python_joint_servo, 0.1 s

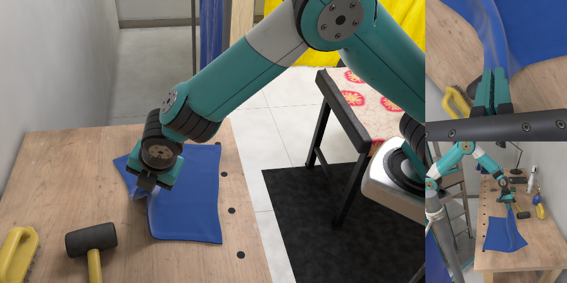R joints -44 43 99 18 24 105, 664 205 371, 35 -5 -93, -88 -35 -31, 2. Torso joints 795. Camera 268 526 944, 44 -59 -68, -79 -61 2
arm.servo_j([-0.759, 0.746, 1.734, 0.312, 0.411, 1.824])
arm.gripper.move(0.002)
torso.move(0.795)

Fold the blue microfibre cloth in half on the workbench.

arm.servo_j([-0.770, 0.727, 1.780, 0.316, 0.376, 1.860])
